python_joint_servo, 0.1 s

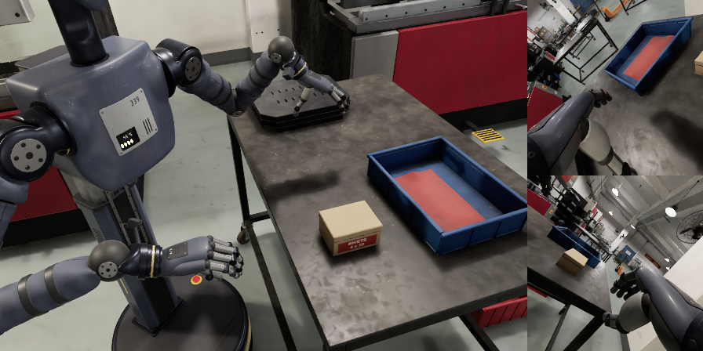R joints 5 55 -30 136 -151 30 -161, 437 -109 995, 44 38 -82, 58 57 57, 36, tips 15 21 125, 21 72 125, 4 72 125, -12 73 121, -27 75 109. L joints -9 43 39 135 40 -106 29, 364 465 1043, 0 0 -100, -87 -50 0, 96, tips 15 24 117, 21 -117 117, 4 -117 119, -13 -118 115, -28 -115 94. Torso joints 747. Camera 810 -461 1616, -46 64 -61, 84 54 -8
right.servo_j([0.092, 0.962, -0.528, 2.369, -2.630, 0.521, -2.803])
right.gripper.move(0.036)
right.move_thumb(0.015, 0.021, 0.125)
right.move_index(0.021, 0.072, 0.125)
right.move_middle(0.004, 0.072, 0.125)
right.move_ring(-0.012, 0.073, 0.121)
right.move_little(-0.027, 0.075, 0.109)
left.servo_j([-0.154, 0.754, 0.688, 2.362, 0.693, -1.857, 0.513])
left.gripper.move(0.096)
left.move_thumb(0.015, 0.024, 0.117)
left.move_index(0.021, -0.117, 0.117)
left.move_middle(0.004, -0.117, 0.119)
left.move_ring(-0.013, -0.118, 0.115)
left.move_little(-0.028, -0.115, 0.094)
torso.move(0.747)

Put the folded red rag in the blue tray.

finish()
